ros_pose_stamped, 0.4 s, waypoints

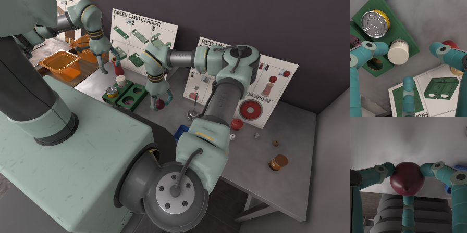R 393 67 96, 2 -1 -100, -38 -93 1, 44, tips 0 -30 145, 23 14 146, -29 16 146. L 430 387 154, 0 0 -100, 5 100 0, 66, tips 0 41 146, 35 -21 146, -36 -21 147. Base. Camera -10 -242 682, 51 29 -81, 50 -87 0
right_pose: {position: {x: 0.3929, y: 0.0667, z: 0.0960}, orientation: {x: 0.981, y: -0.193, z: 0.009, w: 0.005}}
right_gripper: {position: 0.0441}
right_thumb: {thumb_x: 0.0000, thumb_y: -0.0303, thumb_z: 0.1455}
right_index: {index_x: 0.0235, index_y: 0.0136, index_z: 0.1455}
right_middle: {middle_x: -0.0286, middle_y: 0.0160, middle_z: 0.1460}
left_pose: {position: {x: 0.4304, y: 0.3866, z: 0.1542}, orientation: {x: -0.025, y: -1.000, z: 0.001, w: 0.000}}
left_gripper: {position: 0.0664}
left_thumb: {thumb_x: 0.0000, thumb_y: 0.0413, thumb_z: 0.1464}
left_index: {index_x: 0.0355, index_y: -0.0206, index_z: 0.1463}
left_middle: {middle_x: -0.0357, middle_y: -0.0207, middle_z: 0.1466}
base: {forward: 0.0000, left: 0.0000, turn_left: 0.000}

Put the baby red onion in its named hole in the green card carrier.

right_pose: {position: {x: 0.3906, y: 0.1069, z: 0.0960}, orientation: {x: 0.981, y: -0.193, z: 0.009, w: 0.001}}
right_gripper: {position: 0.0292}
right_thumb: {thumb_x: 0.0000, thumb_y: -0.0174, thumb_z: 0.1409}
right_index: {index_x: 0.0061, index_y: 0.0059, index_z: 0.1385}
right_middle: {middle_x: -0.0095, middle_y: 0.0056, middle_z: 0.1382}
left_pose: {position: {x: 0.4308, y: 0.3860, z: 0.1541}, orientation: {x: -0.025, y: -1.000, z: 0.001, w: 0.000}}
left_gripper: {position: 0.0671}
left_thumb: {thumb_x: 0.0000, thumb_y: 0.0414, thumb_z: 0.1464}
left_index: {index_x: 0.0353, index_y: -0.0207, index_z: 0.1462}
base: {forward: 0.0003, left: -0.0005, turn_left: 0.000}
